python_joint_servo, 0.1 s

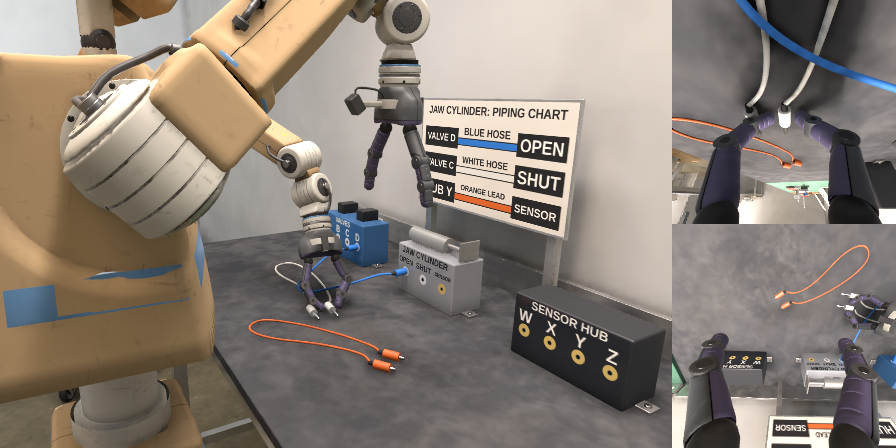R joints 134 -7 -113 67 -84 50 68, 404 -67 290, 0 0 -100, 0 100 0, 126, tips 0 -74 146, 0 74 147. L joints 99 31 -125 92 -37 19 -31, 411 161 17, -5 -43 -90, 99 -12 0, 22, tips 0 20 146, 0 -19 147. Torso joints 485. Base. Camera -28 -675 426, 46 85 -25, 88 -48 1
right.servo_j([2.345, -0.129, -1.976, 1.162, -1.461, 0.871, 1.181])
right.gripper.move(0.126)
right.move_thumb(0.000, -0.074, 0.146)
right.move_index(0.000, 0.074, 0.147)
left.servo_j([1.726, 0.544, -2.183, 1.614, -0.640, 0.339, -0.548])
left.gripper.move(0.022)
left.move_thumb(0.000, 0.020, 0.146)
left.move_index(0.000, -0.019, 0.147)
torso.move(0.485)
base.move(0.000, 0.000, 0.000)

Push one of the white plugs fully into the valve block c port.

left.servo_j([1.728, 0.546, -2.182, 1.616, -0.642, 0.339, -0.548])
left.gripper.move(0.023)
left.move_thumb(0.000, 0.021, 0.147)
left.move_index(0.000, -0.020, 0.147)
